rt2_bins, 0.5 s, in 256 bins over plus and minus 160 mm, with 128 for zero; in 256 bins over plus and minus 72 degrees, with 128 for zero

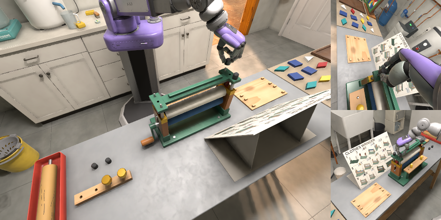R 496 462 269, 0 0 -100, 37 93 0, 7, tips 15 36 121, 24 63 123, 6 54 122, -8 29 64, -17 31 57. Base. Camera 991 240 586, -65 -4 -76, 2 100 -7

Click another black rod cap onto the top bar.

0 128 128 125 129 128 128 255 128 128 128 128 128 128 128 128 128 128 128 128 128 128 128 128 128 128
